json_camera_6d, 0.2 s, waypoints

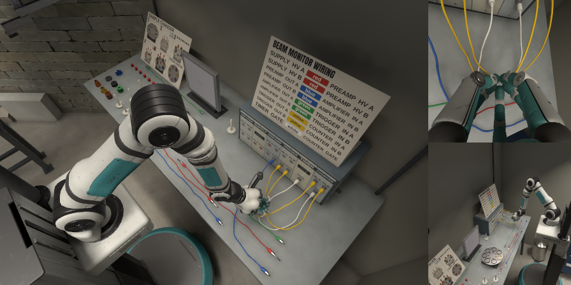R 188 244 982, 67 39 63, -15 90 -40, 10, tips 0 -13 147, 12 -4 146, 8 10 147, -7 11 147, -13 -4 147. Base. Camera 1064, -7 -56 -82
{"arm": {"position": [0.188, 0.244, 0.982], "rotation": [0.728, -0.179, -0.662, -0.145, 0.903, -0.404], "gripper": 0.010, "thumb": [0.000, -0.013, 0.147], "index": [0.012, -0.004, 0.146], "middle": [0.008, 0.010, 0.147], "ring": [-0.007, 0.011, 0.147], "little": [-0.013, -0.004, 0.147]}, "base": [0.000, 0.000, 0.000]}

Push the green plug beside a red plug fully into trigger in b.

{"arm": {"position": [0.189, 0.282, 0.976], "rotation": [0.711, -0.066, -0.700, -0.293, 0.878, -0.379], "gripper": 0.010, "thumb": [0.000, -0.012, 0.147], "index": [0.012, -0.004, 0.146], "middle": [0.008, 0.010, 0.146], "ring": [-0.007, 0.011, 0.147], "little": [-0.013, -0.004, 0.147]}, "base": [0.000, 0.000, 0.000]}
